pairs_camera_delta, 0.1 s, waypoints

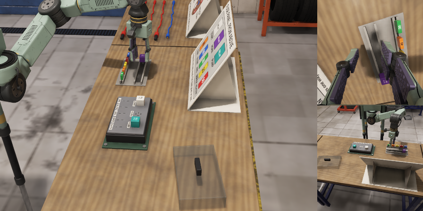R -71 -195 1606, 1 82 58, -92 -21 32, 42. Base. Camera 1757, -2 -82 -58

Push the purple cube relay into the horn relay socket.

position x=+1 y=-23 z=+31 rotation rx=-0.1 ry=-6.7 rz=-5.3
